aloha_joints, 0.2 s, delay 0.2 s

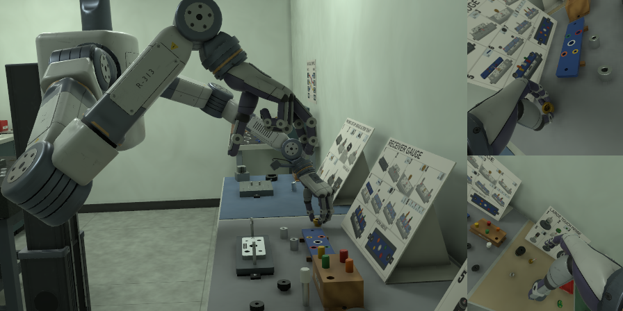R joints 6 60 29 123 65 -99 15, 432 -442 355, 0 0 -100, 100 0 0, 96, tips 15 -12 123, 23 106 124, 6 106 125, -10 40 66, -21 39 59. L joints 66 46 -100 74 106 -26 -38, 598 239 27, 0 0 -100, -64 77 0, 21, tips 16 -29 124, 23 -65 125, 6 -65 125, -10 -40 62, -21 -39 56. Torso joints 839. Base. Camera 394 -1227 475, -3 99 -16, 100 2 -5
[1.158, 0.803, -1.745, 1.285, 1.845, -0.461, -0.657, 0.22, 0.016, -0.029, 0.124, 0.023, -0.065, 0.125, 0.006, -0.065, 0.125, -0.010, -0.040, 0.062, -0.021, -0.039, 0.056, 0.106, 1.043, 0.505, 2.142, 1.140, -1.728, 0.268, 1.00, 0.015, -0.012, 0.123, 0.023, 0.106, 0.124, 0.006, 0.106, 0.125, -0.010, 0.040, 0.066, -0.021, 0.039, 0.059, 0.839, 0.000, 0.000, 0.000]

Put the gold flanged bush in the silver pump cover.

[1.301, 0.877, -1.808, 1.474, 1.705, -0.497, -0.423, 0.06, 0.016, -0.039, 0.121, 0.023, -0.061, 0.124, 0.006, -0.059, 0.124, -0.009, -0.040, 0.058, -0.021, -0.040, 0.053, 0.103, 1.040, 0.509, 2.142, 1.139, -1.729, 0.265, 1.00, 0.015, -0.012, 0.123, 0.023, 0.106, 0.124, 0.005, 0.106, 0.125, -0.010, 0.040, 0.066, -0.021, 0.039, 0.060, 0.840, 0.000, 0.000, 0.000]
